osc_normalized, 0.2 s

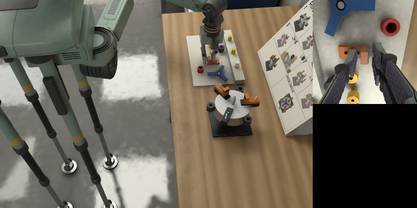R 647 121 41, 0 0 -100, -100 2 0, 25. Base. Camera 409 -854 1009, 1 61 -79, 100 -6 -4

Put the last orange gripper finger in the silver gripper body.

[0.000, 0.000, 0.000, 0.000, 0.000, 0.000, 1.00, 0.000, 0.000, 0.000]
